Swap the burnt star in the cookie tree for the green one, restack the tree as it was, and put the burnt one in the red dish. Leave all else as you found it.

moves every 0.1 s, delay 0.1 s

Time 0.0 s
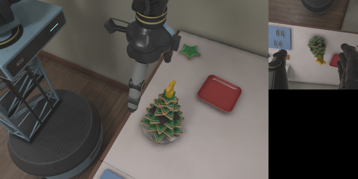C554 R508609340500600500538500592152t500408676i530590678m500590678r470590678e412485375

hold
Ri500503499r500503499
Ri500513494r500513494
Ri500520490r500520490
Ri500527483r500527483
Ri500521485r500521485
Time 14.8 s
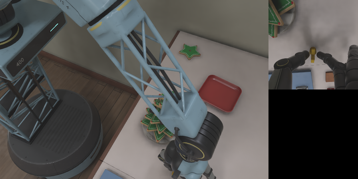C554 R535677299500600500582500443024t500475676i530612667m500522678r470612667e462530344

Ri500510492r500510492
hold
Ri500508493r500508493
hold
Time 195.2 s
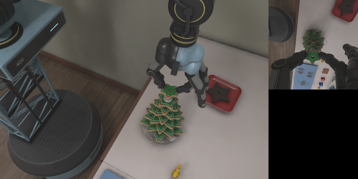C554 R527626345499600500595501469031t500471676i530595676m500525678r470594676e436494378

R500505500
R499505500
R499504500
R500504500
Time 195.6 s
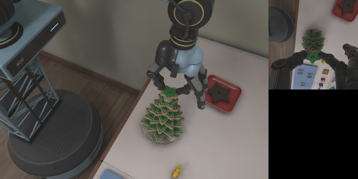C554 R527628345499600500595501469031t500471676i530595676m500525678r470594676e437495378

R500505500
R500505500
R500505500
R500504500
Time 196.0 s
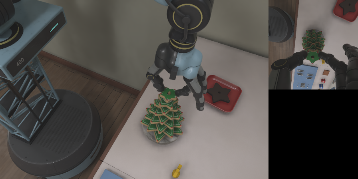C554 R527630345499600500595501469031t500471676i530595676m500525678r470594676e438495377

R500504500
R499504500
hold
R500501500
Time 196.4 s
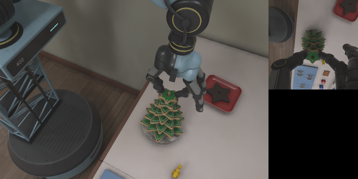C554 R527632345499600500595501469031t500471676i530595676m500525678r470594676e439496377

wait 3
R500500500
hold
hold
Rt500503499m500496499
R500500500t500499500m500499500
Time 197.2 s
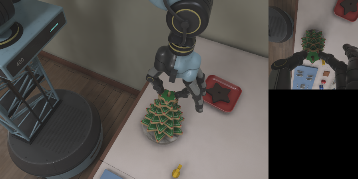C554 R527632345499600500595501469031t500471676i530595676m500525678r470594676e439496377

Rm500501500
Rt500499500
Rt500499500m500501500
Rm500501500
Rt500495500i500502499m500505500r500502499
Rt500492500i500515492m500508500r500515492
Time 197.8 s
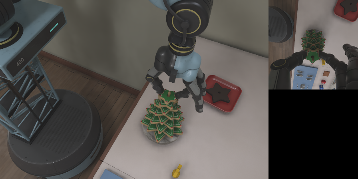C554 R527632345499600500595501469035t500469676i530595676m500527678r470594676e439496377

Rt500494500i500520489m500507500r500520489
Ri500519488r500520488
Ri500515489m500502500r500516489
Ri500510492r500510492
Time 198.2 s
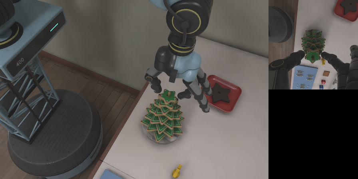C554 R527632345499600500595501469049t500462676i530613666m500535678r470613666e439496377

Ri500507494r500506495
Rr500502498
Rr500504496
Rr500503497
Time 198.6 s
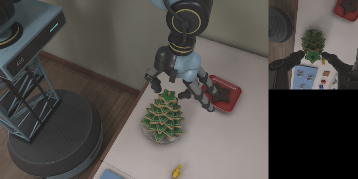C554 R527632345499600500595501469050t500462676i530624657m500536678r470622659e439496377

Rr500504496
R500498500
R500495500
R500489500
R500482500
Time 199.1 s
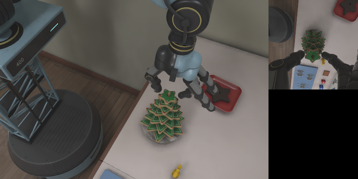C554 R527631345499600500595501469050t500462676i530624657m500536678r470622660e439496377

R501477495
R502474487
R504479474500501500500
R507489462500503500500
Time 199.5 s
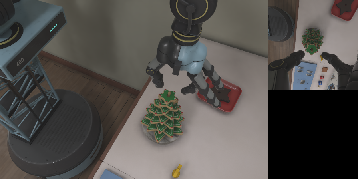C554 R528621342499600499595500469050t500462676i530624657m500536678r470622660e435494378

R508498454500505500500
R508501451500507500500
R507502451500508500500t500501500m500499500
R507507452500509499500
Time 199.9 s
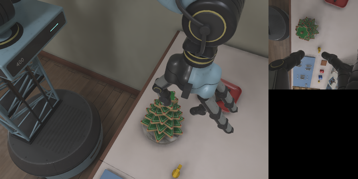C554 R531620323499600500592501462050t500462676i530624657m500536678r470622660e439498371

R508516456500509499500r500503497
R506525460500509500500t500504499i500498502m500495499r500502498
R505534468499508500500t500502500i500501500m500499500r500503497
R503542476499507499500t500501500
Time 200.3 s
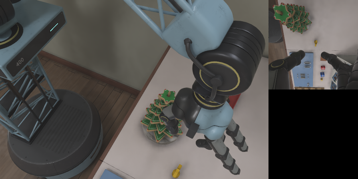C554 R534627305499600501587501450045t500464676i530624658m500533678r470621661e446506361

R501546485499506499500t500504499i500498501m500496499r500503498
R500548491499505499500t500501500i500499500m500499500r500504496
R500548497t500504500m500496500
R500546500t500501500m500500501
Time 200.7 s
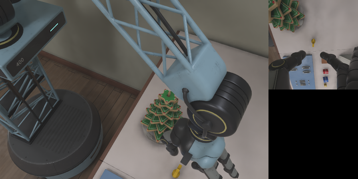C554 R535647298499600500582501443042t500466676i530620661m500531677r470623658e454515354

R500541501t500504499i500503497m500495499r500498502
R500536501t500502500i500506495m500498500r500501500
R500529501t500504500m500496500
R500522500t500500501m500500501
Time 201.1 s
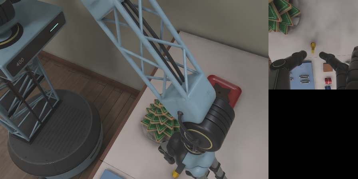C554 R535664299499600500582500443036t500469675i530621661m500528677r470625657e459523351

R500517500t500503500i500501499m500495499r500498501
R500515500t500502500i500501499m500498500r500501499
R500515501i500500499m500497499
R500515500t500505499i500497502m500493499r500501499
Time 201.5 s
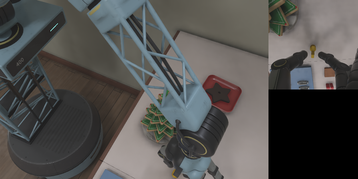C554 R535671299500600500582500443030t500471676i530624658m500525677r470621661e462527349

R500512500t500501500i500501499m500500501r500503497
R500509499m500502501r500504496
R500507500m500504501r500505496
hold
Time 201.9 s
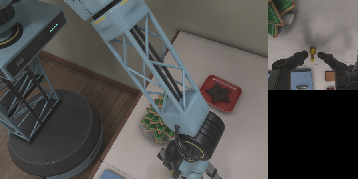C554 R535676298500600500582500443027t500473675i530625657m500524678r470620661e464530348

Rr500504496
Rr500501498
Rr500501499
Rt500503500m500496500
